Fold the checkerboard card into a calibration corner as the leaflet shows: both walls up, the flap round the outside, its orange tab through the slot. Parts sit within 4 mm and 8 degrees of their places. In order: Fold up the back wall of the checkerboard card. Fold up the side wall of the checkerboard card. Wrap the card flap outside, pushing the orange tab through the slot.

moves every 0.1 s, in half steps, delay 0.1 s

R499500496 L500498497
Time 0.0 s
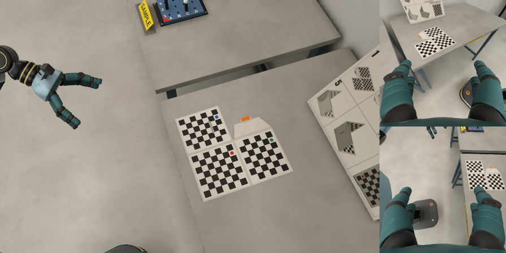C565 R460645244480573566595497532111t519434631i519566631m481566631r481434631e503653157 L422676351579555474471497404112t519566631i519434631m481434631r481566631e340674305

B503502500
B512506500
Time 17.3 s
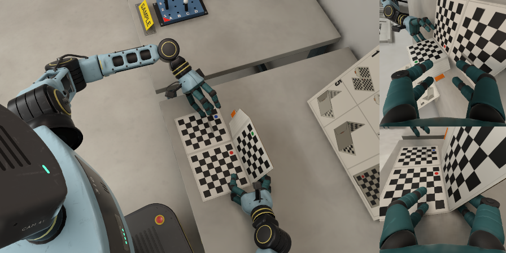C565 R534727309485555582598497520057t519463631i519537631m481536631r481463631e515682194 L507712365556550435467586538048t519534631i519470631m481470631r481531631e406676372

L478542562
L489526534
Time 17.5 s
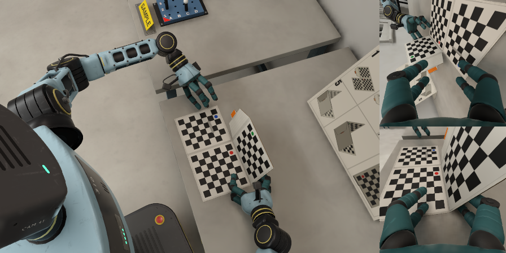C565 R534727309485555582598497520057t519463631i519537631m481536631r481463631e515682194 L504715373556550434468587538056t519537631i519464631m481464631r481536631e407676372

Rr500501502 L496510513
hold
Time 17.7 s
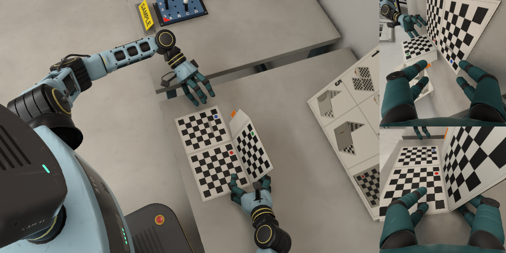C565 R534727309485555582598497520057t519463631i519537631m481536631r481463631e515682194 L503718377556549434468587538057t519537631i519464631m481463631r481536631e409676372

hold
Ri500499500
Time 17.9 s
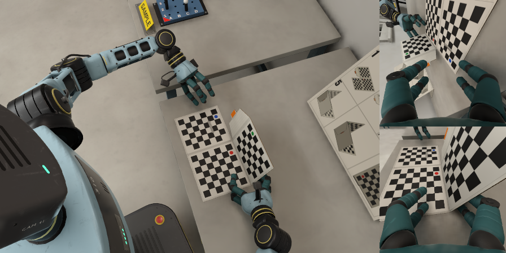C565 R534727309485555582598497520057t519463631i519537631m481536631r481463631e515682194 L503718377556550434468587538057t519537631i519463631m481463631r481536631e409676372

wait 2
Rr500501501 L501504501
Ri500499500
hold
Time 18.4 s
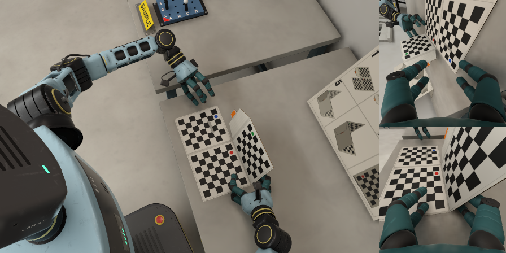C565 R534727309485555582598497520057t519463631i519537631m481536631r481463631e515682194 L503718377556550434468587538057t519537631i519463631m481463631r481536631e409676372

hold
hold
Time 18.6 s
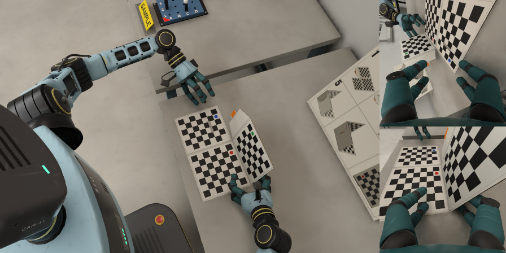C565 R534727309485555582598497520057t519463631i519537631m481536631r481463631e515682194 L503719378556550434468587538057t519537631i519463631m481463631r481536631e409676372

L503514497
L503526494
L504534490
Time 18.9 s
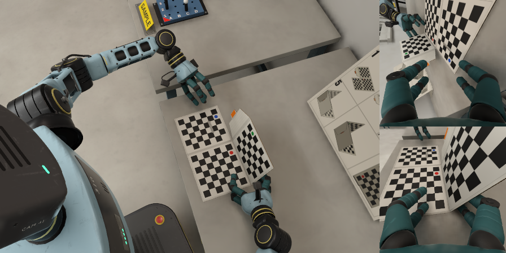C565 R534727309485555582598497520057t519463631i519537631m481536631r481463631e515682194 L503719378556550434468587538057t519537631i519463631m481463631r481536631e410677372

L504530487
L504520487
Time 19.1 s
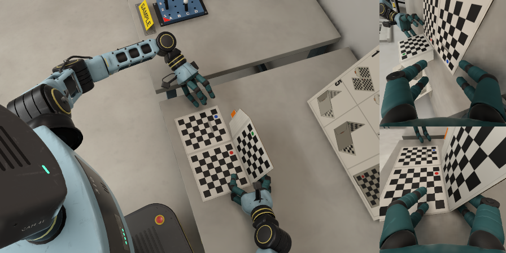C565 R534727309485555582598497520057t519463631i519537631m481536631r481463631e515682194 L503722377556550434468587538057t519537631i519463631m481463631r481536631e410678371

L504510484
L505506483
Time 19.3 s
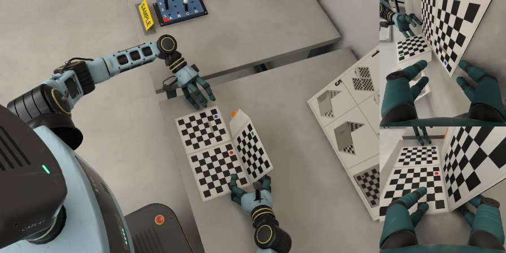C565 R534727309485555582598497520057t519463631i519537631m481536631r481463631e515682194 L503723376556550434468587538057t519536631i519463631m481463631r481536631e411678371

Ri500499500 L507502482
L505492486r500502500
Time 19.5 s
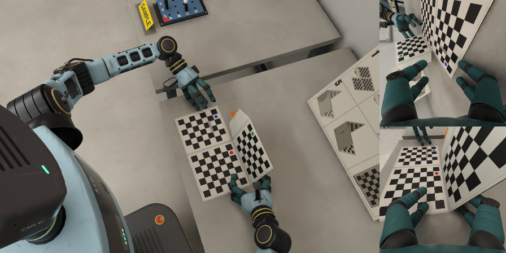C565 R534727309485555582598497520057t519463631i519537631m481536631r481463631e515682194 L504724375556550434468587538056t519536631i519463631m481463631r481536631e410679371

L504482487t500502500
Rr500500501 L501484499r500501500
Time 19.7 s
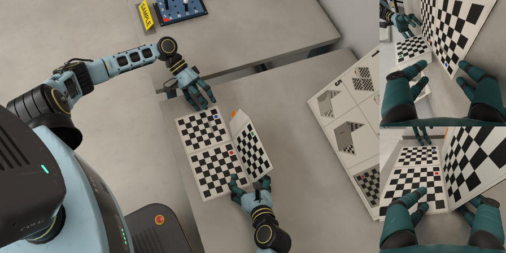C565 R534727309485555582598497520057t519463631i519537631m481536631r481463631e515682194 L504723374556551435467586539057t518537631i519463631m481463631r481536631e410679371

L497494511
L496510513t500497500
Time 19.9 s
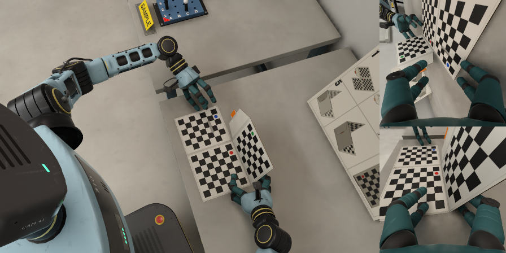C565 R534727309485555582598497520057t519463631i519537631m481536631r481463631e515682194 L504722374556551435467586539061t518540631i519463631m481463631r481537631e409678371

L497520509t500498500
L500520500
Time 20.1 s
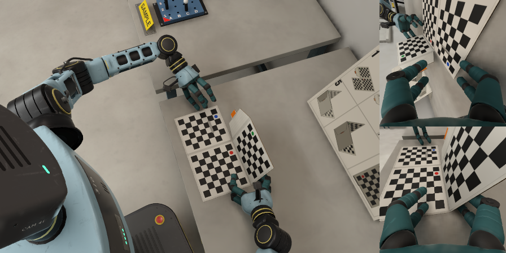C565 R534727309485555582598497520057t519463631i519537631m481536631r481463631e515682194 L504722375556550434468587538059t518538631i519463631m481463631r481537631e410678371

L503512491
L504506487
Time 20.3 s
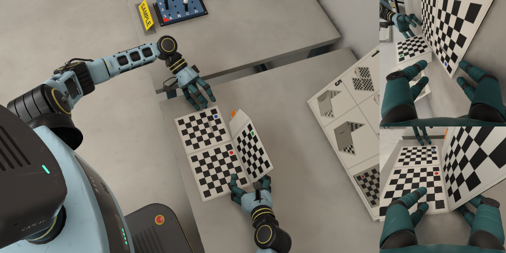C565 R534727309485555582598497520057t519463631i519537631m481536631r481463631e515682194 L503724375556550434468587538056t518536631i519463631m481463631r481536631e411679371

L505500483
L505490486t500503500r500503500
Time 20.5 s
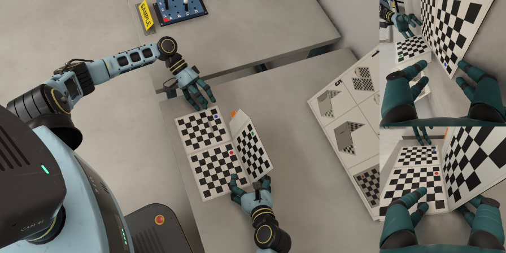C565 R534727309485555582598497520057t519463631i519537631m481536631r481463631e515682195 L504724375556550434468587538055t518535631i519463631m481463631r481535631e411679370

L505478486
Rr500501501 L507466484
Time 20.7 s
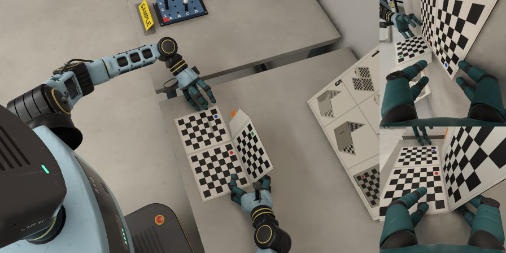C565 R534727309485555582598497520057t519463631i519537631m481536631r481463631e515682194 L504723374556550435468586539057t518537631i519463631m481463631r481536631e410679370

Ri500499499 L505456483t501499501r500500501e486484511
L505446480t501496501r500499500
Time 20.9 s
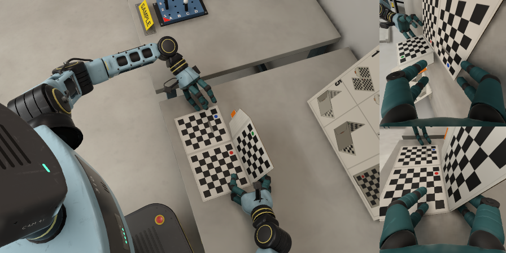C565 R534727309485555582598497520057t519463631i519537631m481536631r481463631e515682194 L504721373556551435467586539062t518541631i519463631m481463631r481537631e409678371

L507438476t501494501r500499500
Ri500499500 L510428470t502492501
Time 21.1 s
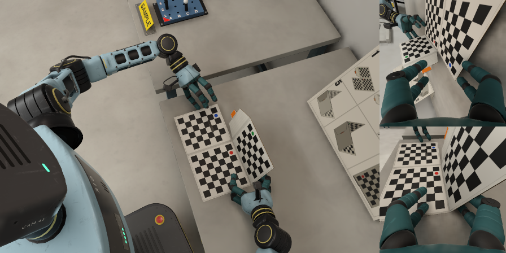C565 R534727310485555582598497520057t519463631i519537631m481536631r481463631e515682194 L504717373556551435467586539064t518544631i519463631m481463631r481537631e408677372

L512422462t502490500
L516422449t502490500
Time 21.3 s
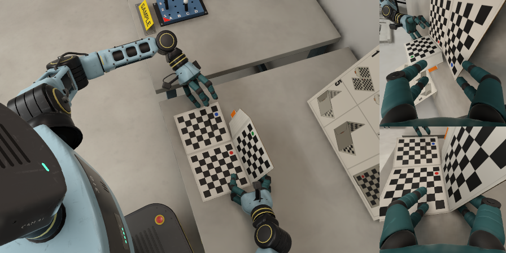C565 R534727310485555582598497520058t519463631i519537630m481536631r481463631e515682194 L505712372556551435467586540063t518543631i519463631m481463631r481537631e406675373

L521424439t501491500
L525432429t501495500
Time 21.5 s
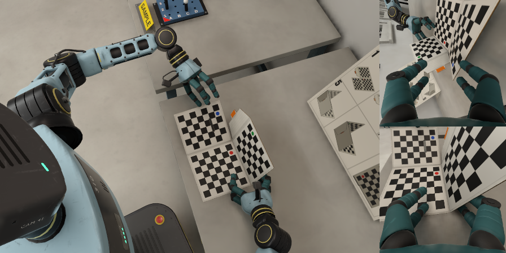C565 R534727310485555582598497520058t519463631i519538631m481536631r481463631e515682194 L506705369556551435467586540057t519536631i519463631m481463631r481537631e405673374

L527440420
L531448411t500502501
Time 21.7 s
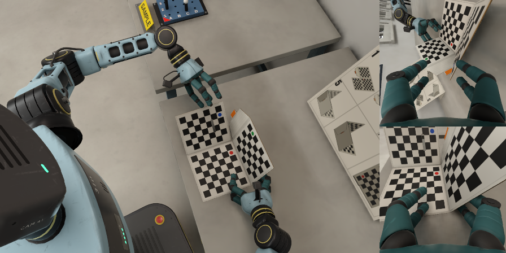C565 R534727309485555582598497520058t519463631i519538631m481536631r481463631e515682195 L507699364556551435467586539051t519531631i519463631m481463631r481537631e405672375

Ri500498501 L534458402t500505501
L537470393t500506501
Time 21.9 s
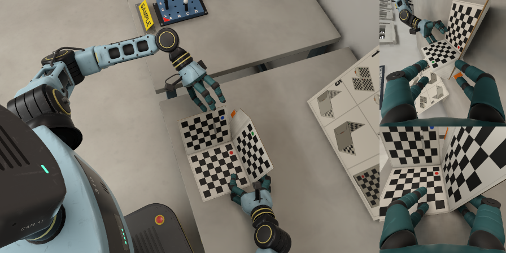C565 R534727309485555582598497520058t519463631i519538631m481536631r481463631e515682195 L509695357556551435467586539050t520530631i519463631m481463631r481537631e405672375

L537486391t500505500e527514495
Ri500498500 L537502391t499504500e532522490
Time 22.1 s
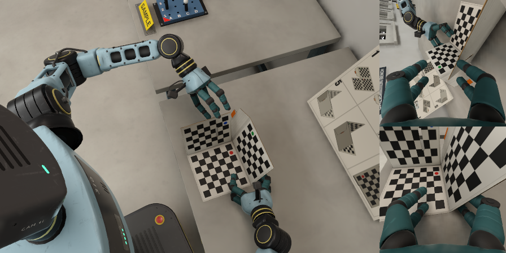C565 R534727309485555582598497520058t519463631i519537631m481536631r481463631e515682194 L512692349556551435467586539054t519534632i519463631m481463631r481537631e407673375

L535520392
L531538399
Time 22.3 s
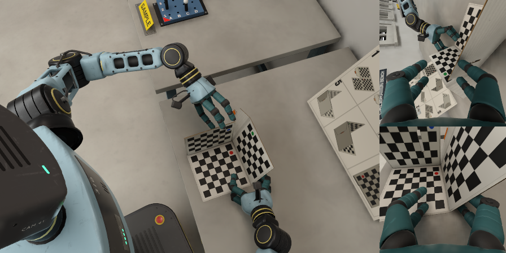C565 R534727309485555582598497520058t519463631i519537632m481536631r481463631e515682194 L515692340556551434467586538057t519536631i519463631m481463631r481537631e409674374

Rr500501502 L529554408t500501499
L523562425
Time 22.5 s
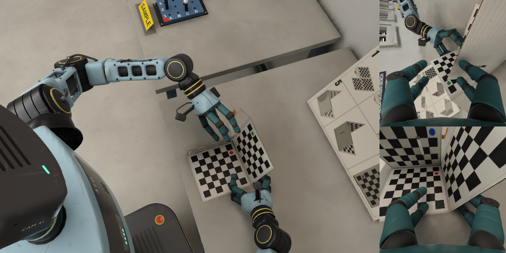C565 R534727309485555582598497520057t519463631i519537631m481536631r481463631e515682194 L518694332556550434467586538058t519538632i519463631m481463631r481537631e412677372

L519562443
L512552462
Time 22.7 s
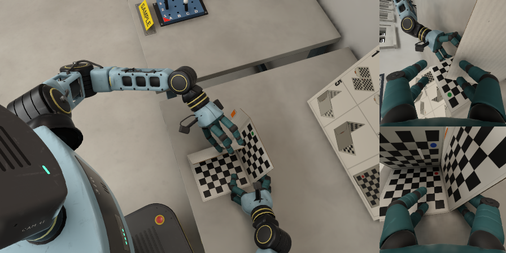C565 R534727309485555582598497520057t519463631i519537631m481536631r481463631e515682194 L520699325556550434468587538058t519538631i519463631m481463631r481537631e414680370

L507536479
Rr500501501 L499504501
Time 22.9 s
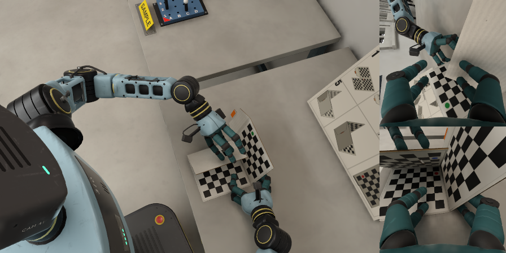C565 R534727309485555582598497520057t519463631i519537631m481536631r481463631e515682194 L522704321556550434468587538058t519538631i519463631m481463631r481537631e415682368

L492474523
R496514501503502489500i500498499 L484448551t499500501
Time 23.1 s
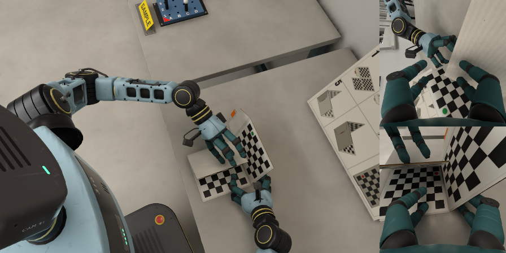C565 R534727309485555582598497520057t519463631i519537631m481536631r481463631e515682194 L522705320556550434468587538058t519538631i519463631m481463631r481537631e415683367

R494512500504502484500 L475436574t500499501
R493512501505502480500i500499499 L467440597
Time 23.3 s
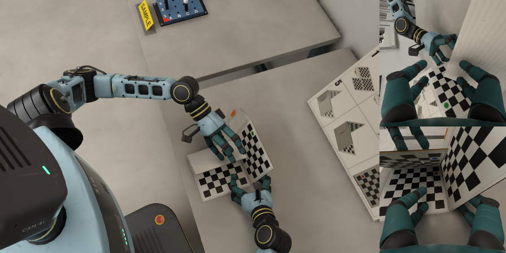C565 R534726309485555582598497520057t519463631i519537631m481536631r481463631e515682194 L521702323556550434467587538058t519538631i519463631m481463631r481537631e414681369

R493510501507502479500 L463454612t500499500
R493510501505500477500 L460478624
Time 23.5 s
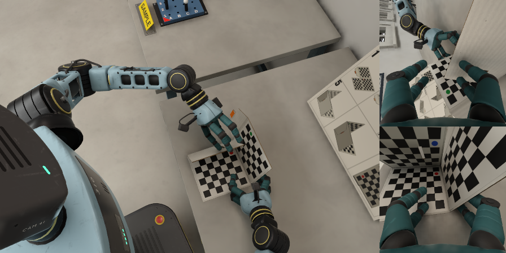C565 R534726309487554583598493519057t519463631i519537631m481536631r481463631e515682193 L518697330556550434467586538058t518537631i519463631m481463631r481537631e412678372

R494510500505500477500 L459500628
R494510500505500477500r500500501 L459522628
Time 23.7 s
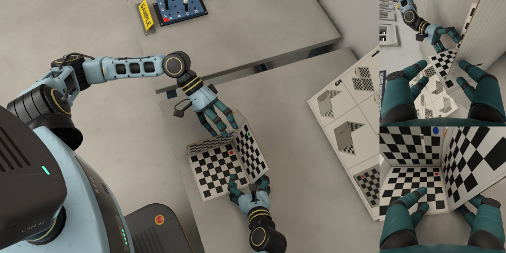C565 R533726309490553584597489519057t519463631i519537631m481536631r481464631e514682192 L515694340556550434467586538057t518537631i519463631m481463631r481537631e408674374

R494512500507502479500 L460538618
Rr500499501 L471534584
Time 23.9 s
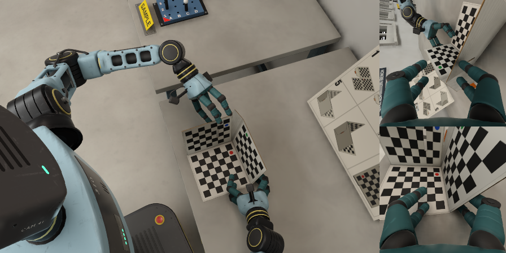C565 R533725309492553584597484519058t519463631i519537631m481536631r481464631e514682192 L512695350556550434468587538057t518537631i519463631m481463631r481537631e406672375

R499514501i500498501 L485522547
hold
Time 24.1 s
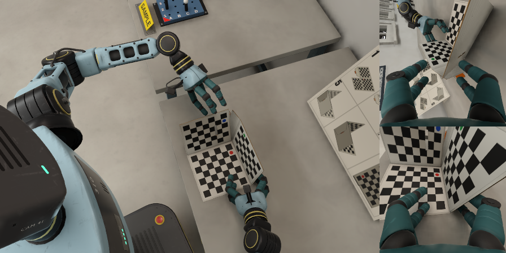C565 R532725309494552585596480519058t519463631i519537631m481536631r481465631e513682191 L509698358556550434468587538057t518537631i519463631m481463631r481537631e404672375

Rr500497501
Rr500496501
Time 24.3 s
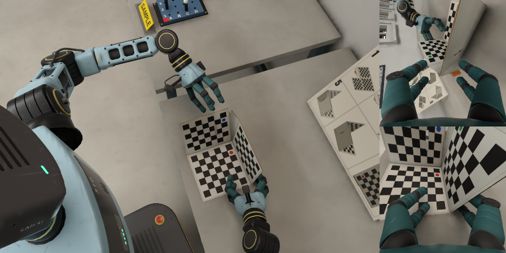C565 R532725309495552585596479519058t519463631i519537631m481536631r481465631e513682190 L508699360556550434468587538057t518537631i519463631m481463631r481537631e404672375

hold
Rr500496501 L503504511499498507500t500488500i500512500m500512500r500488500
Rr500495501 L507508530493492518500
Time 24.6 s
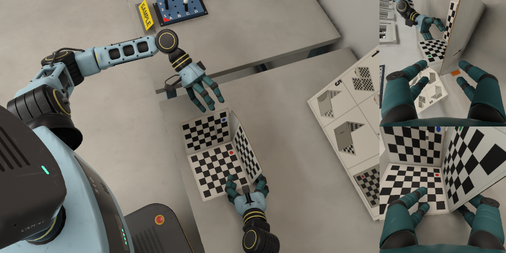C565 R532725309495551586596479519057t519463631i519537631m481536631r481465631e513682190 L508699360556550434468587538057t518537631i519463631m481463631r481537631e404672375

L513512547488488530500t500488500i500512500m500512500r500488500
L522514555483486537500t500487500i500513500m500512500r500488500
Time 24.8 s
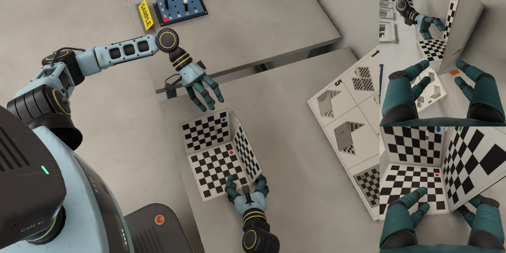C565 R532725309495551586596479519057t519463631i519537631m481536631r481465631e513682190 L508699362556551434465586537042t518529631i519470632m481470631r481530631e405672375

Rr500494502 L528516555483486540500t500487500i500513500m500512500r500488500
L533518549483484540500t500489500i500512500m500512500r500488500
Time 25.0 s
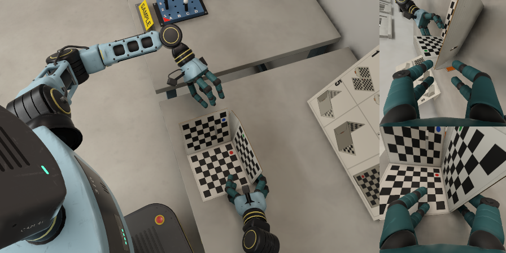C565 R532725309495551586596479519057t519463631i519537631m481536631r481465631e513682190 L510700366553553434455584531031t518523631i519476632m481476631r481524631e409671376

L536520538483484540500t500496499i500506499m500505499r500495499
Ri500498499r500493501 L539524529483484540500t500492497i500513495m500512496r500488496
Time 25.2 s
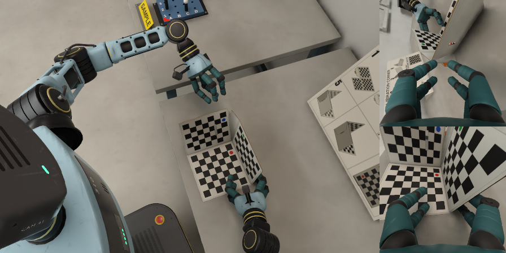C565 R532725309495551586596479519057t519463631i519537631m481536631r481465631e513682190 L512702370549556433445580526014t518515631i519484632m481483631r481517631e415671377

Rr500493501 L537524519485484541500t500497499i500504499m500503499r500497499
L537526511485486541500t500493498i500511496m500510497r500490497
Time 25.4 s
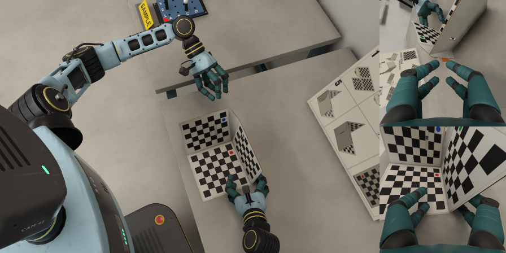C565 R532725309495551586596479519057t519463631i519537631m481536631r481465631e513682190 L515704373546557432436574519009t518512631i519488631m481486630r481513630e421671377

Rr500493501 L533524501486484540500t500502502i500497502m500499502r500502502
Ri500499500 L530522495485484538500t500498499i500504499m500504499r500496499
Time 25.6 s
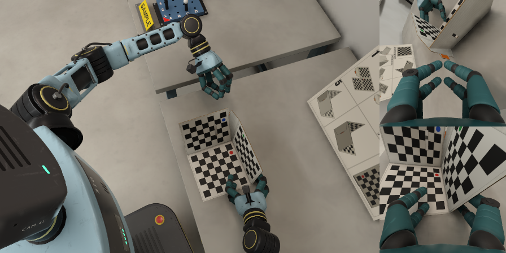C565 R533725309495552586596479519057t519463631i519536631m481536631r481464631e513682190 L518706374542560432427567513001t518509630i519492629m481490629r481509629e427671377

Rr500492501 L522522486485484538500t500503501i500495502m500496502r500504502
L514522477483484540500
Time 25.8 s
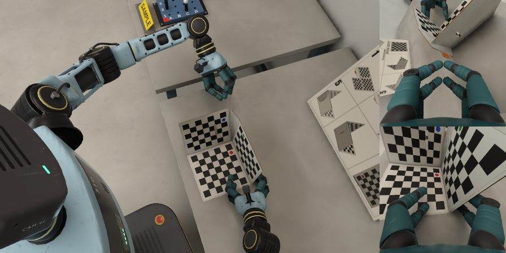C565 R533725309495552586596479519057t519463631i519536631m481536631r481464631e513682190 L520708374538561431420559507001t518509630i519492630m481491630r481509630e432670376

L510520467486488534500
Ri500499500 L509514459
